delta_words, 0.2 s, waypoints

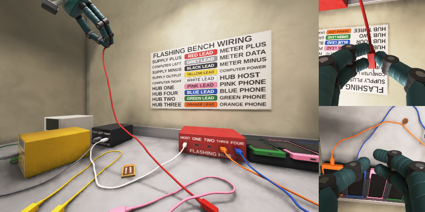R 420 -47 150, 0 100 0, -98 0 18, 4, tips 0 -11 146, 12 10 147, -12 10 147. L -183 -220 362, 46 61 64, -81 0 58, 5, tips 0 11 146, 12 -11 147, -12 -10 147. Base. Head 0 0. Camera 186, 0 0 100, 100 0 0

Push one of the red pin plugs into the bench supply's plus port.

R right 0 open 1t500500500i500501500m500500500 L right 6 up 19 near 8 tipaway 0 close 5t500490496i500508497m500508497 B500500500
